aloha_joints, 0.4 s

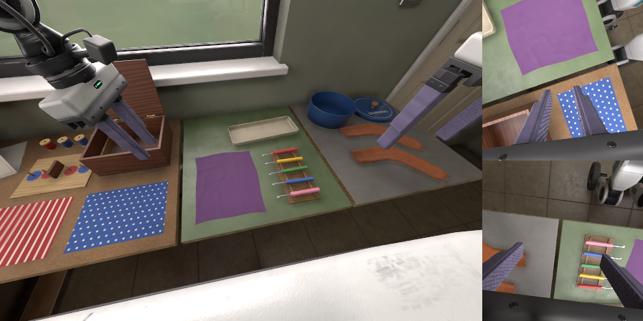R joints -3 101 31 117 -66 109 -146, 313 -400 274, 0 0 -100, 0 100 0, 128. L joints 119 45 -108 103 -62 80 -46, 441 165 214, -1 -19 -98, -99 17 -2, 36. Torso joints 305. Base. Head -10 52. Camera 144 -13 497, 61 -11 -79, -17 -98 0
[2.080, 0.791, -1.885, 1.801, -1.089, 1.401, -0.800, 0.28, -0.046, 1.766, 0.534, 2.041, -1.157, 1.898, -2.544, 1.00, 0.305, 0.000, 0.000, 0.000, -0.176, 0.908]

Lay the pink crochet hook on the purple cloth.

[2.079, 0.857, -1.910, 1.830, -1.113, 1.381, -0.708, 0.25, -0.046, 1.766, 0.534, 2.041, -1.157, 1.898, -2.544, 1.00, 0.305, 0.000, 0.000, 0.000, -0.177, 0.907]
